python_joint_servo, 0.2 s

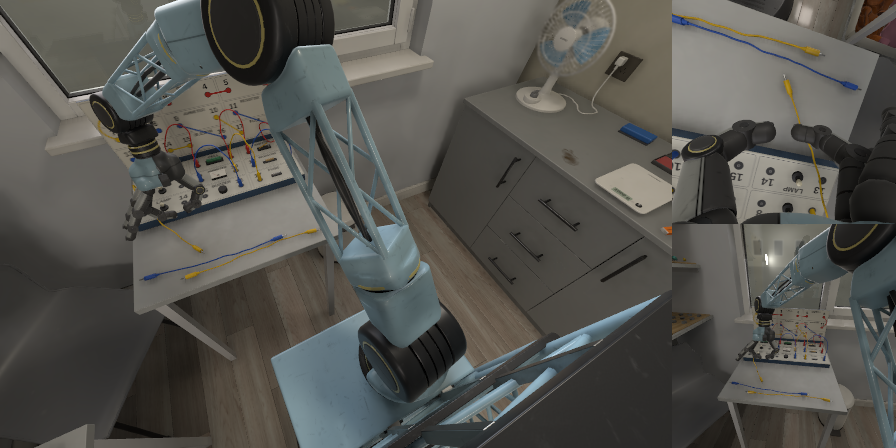R joints -8 36 27 90 -6 70 -65, 627 327 100, -27 2 -96, -17 98 7, 18, tips 0 -22 157, 30 123 158, 0 19 160, -30 125 157. Torso joints 330. Base. Camera 6 169 693, 53 -27 -80, -46 -89 0
arm.servo_j([-0.137, 0.624, 0.474, 1.574, -0.111, 1.225, -1.137])
arm.gripper.move(0.018)
arm.move_thumb(0.000, -0.022, 0.157)
arm.move_index(0.030, 0.123, 0.158)
arm.move_middle(0.000, 0.019, 0.160)
arm.move_ring(-0.030, 0.125, 0.157)
torso.move(0.330)
base.move(0.000, 0.000, 0.000)

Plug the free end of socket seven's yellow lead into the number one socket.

arm.servo_j([-0.192, 0.739, 0.467, 1.509, -0.104, 1.409, -1.274])
arm.move_thumb(0.000, -0.023, 0.158)
arm.move_index(0.030, 0.125, 0.156)
arm.move_middle(0.000, 0.020, 0.160)
